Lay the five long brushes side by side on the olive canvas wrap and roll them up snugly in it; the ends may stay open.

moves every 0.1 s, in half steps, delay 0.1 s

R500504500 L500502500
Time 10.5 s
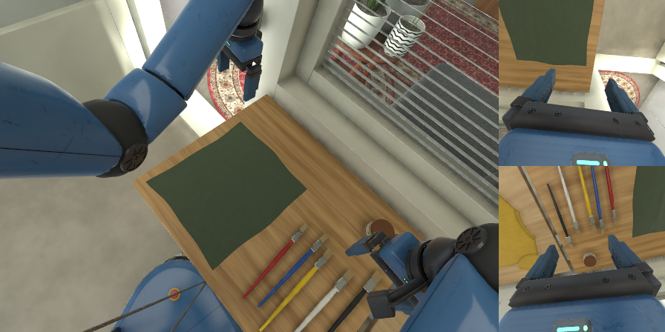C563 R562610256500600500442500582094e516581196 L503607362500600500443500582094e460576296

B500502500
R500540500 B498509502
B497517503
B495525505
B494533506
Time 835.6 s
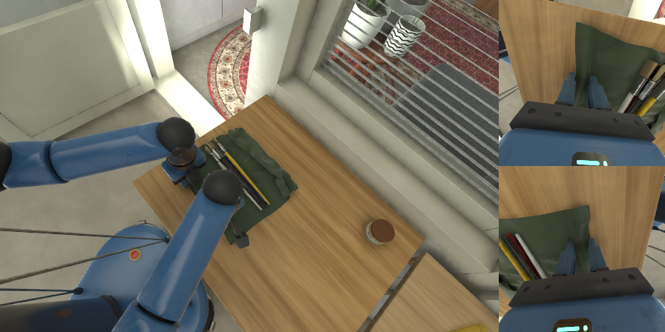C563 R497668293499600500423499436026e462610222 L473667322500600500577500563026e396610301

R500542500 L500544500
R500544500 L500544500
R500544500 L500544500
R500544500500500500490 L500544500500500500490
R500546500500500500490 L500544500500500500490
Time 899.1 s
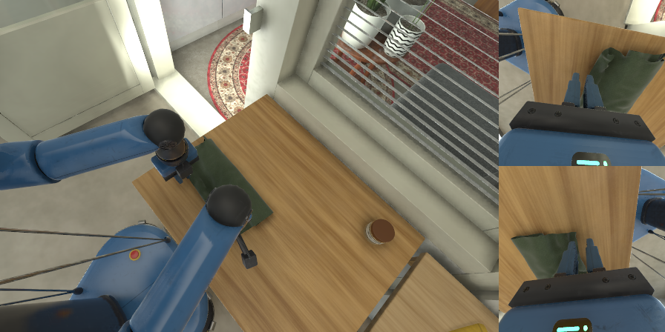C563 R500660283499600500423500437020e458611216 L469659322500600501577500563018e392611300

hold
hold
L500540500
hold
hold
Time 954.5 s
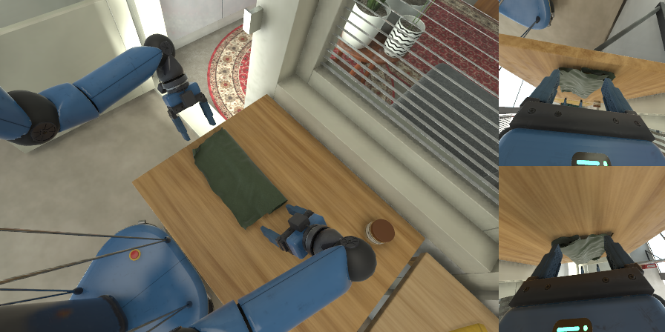C563 R532660292457575550423499436086e484606229 L479658359542574448578501563085e408606324

R534556507524500520500 L511554537478498480500
R520550504515500512500 L506548522485498488500
R506542500
hold
hold
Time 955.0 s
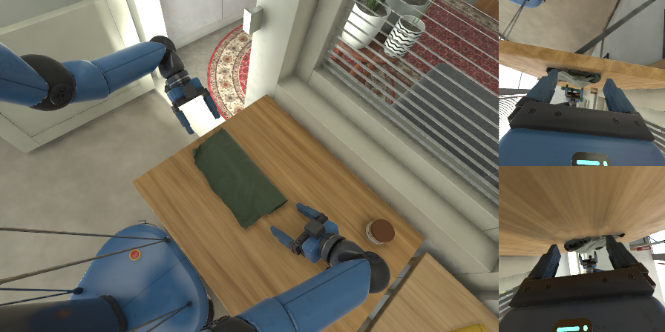C563 R538662294449561560424499436086e499600232 L481661366550561439577500563086e414599338

R498536499493510508490 L499536497494492509490
R499534502487518516481 L501534498485484516481
R499532502484520519500 L503534499482480519500
R499532502483520521475 L500532500483480521472
R499532502485520522500 L498532499484480519500
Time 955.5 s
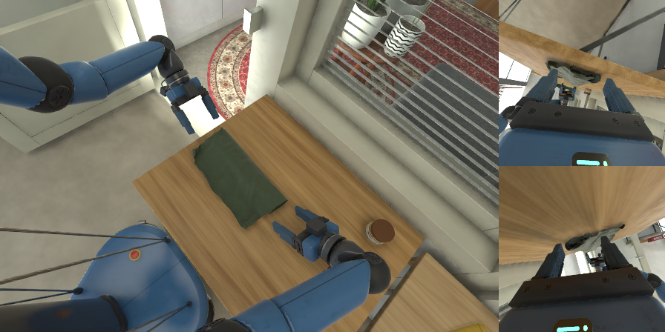C563 R538661294449561561417484447062e498601232 L481660365550561438568516571080e413599338

R499530502486520520490 L499532497482480519476
R499530502484520519500 L499530497482480519500
R499530502483518521491 L499530497484480519491
R499530502485518522500 L499534497484480519500
R499532502486520520500 L501534498482480519500
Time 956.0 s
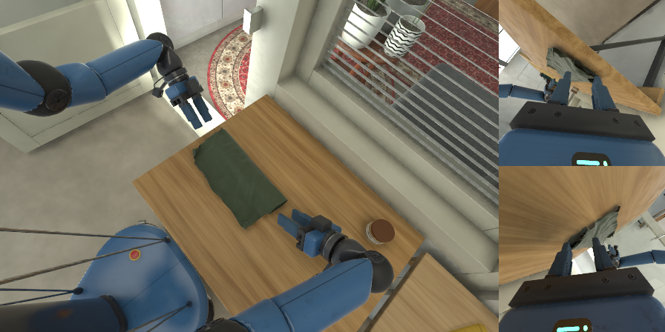C563 R538658294448560561415460467040e498601232 L481657365551560438548539578040e413600336

R497538503483520521500 L501538498481480521500
R496542505484520524500 L500542496481480521500
R496544505485520522500 L500542494479480520500
R495544502485522522503 L502542494479480520497
R496544505484522524500 L503542497479480520507
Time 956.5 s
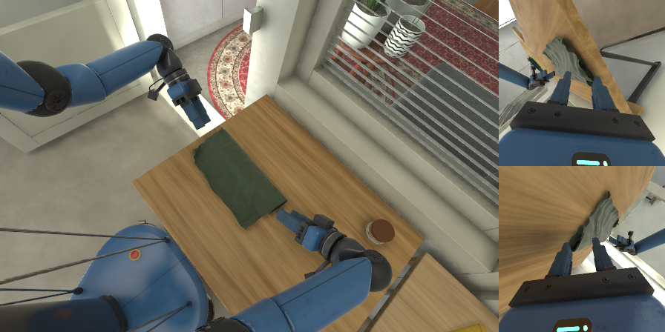C563 R537658295448558562421439491040e498601232 L481657364551559437524561576040e412600336

R496542505484520524497 L504542495481480521500
R498542506484520524500 L503542493481480521500
R496544505484520524493 L503544493479480520500
R497542503484520524500 L502544494479480520500
R497542503484520524500 L501544496479480520497
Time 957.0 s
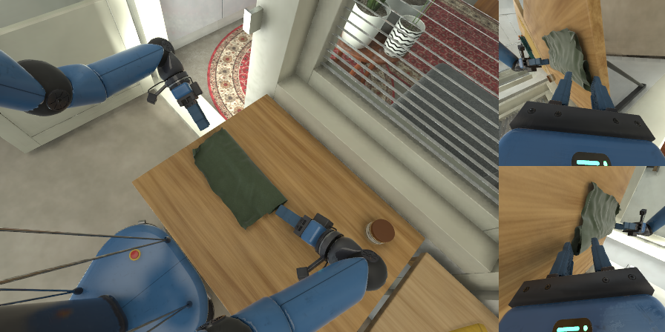C563 R535659297447556564438423516036e498600232 L482659362552557436496576564037e413600336

R496544505484518524500 L501544496481480521500
R496544505482518523500 L501542496481480521507
R496542505482520523500 L502542494479482520500
R494544504485518522503 L503544493480482518500
R493550508490510513500 L506548490489488513500
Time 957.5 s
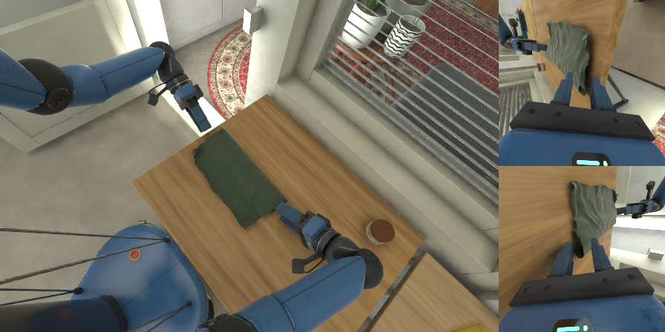C563 R534660298447554565461416538036e499600233 L483660361553554435470584546034e413600337

R491554512 L509552488
R493550508500500500495 L507550492
hold
hold
R500540500500500500505
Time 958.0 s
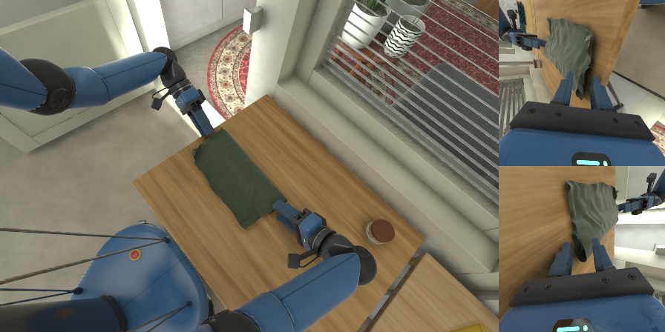C563 R533662300446554565466416541039e500599234 L484662359553554435465584542034e414600337

hold
hold
hold
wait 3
R496542505 L505538493
R491544512 L510538487
